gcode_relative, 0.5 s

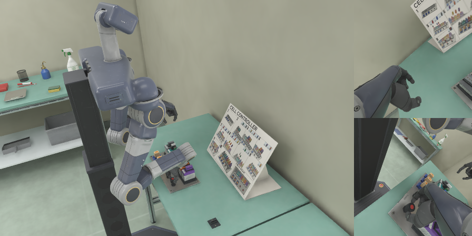R 188 -51 47, 0 0 -100, -25 97 0, 16, tips 16 26 124, 15 69 125, 7 45 69, -10 41 62, -22 40 56. L 330 322 145, 0 0 -100, -100 8 0, 24, tips 15 -19 124, 15 -73 125, 7 -43 74, -10 -40 66, -21 -39 59. Base. Camera -126 -1103 986, 29 82 -49, 92 -38 -9

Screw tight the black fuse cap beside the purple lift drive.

T1 G91 G1 X0.0 Y0.0 Z0.0 A0.0 B0.0 C0.0 S0.0
T1 M100 (thumb) -10.5 13.5 0.6
T1 M100 (index) 10.7 -13.6 -0.6
T2 G91 G1 X0.0 Y0.0 Z0.0 A0.0 B0.0 C0.0 S24.0
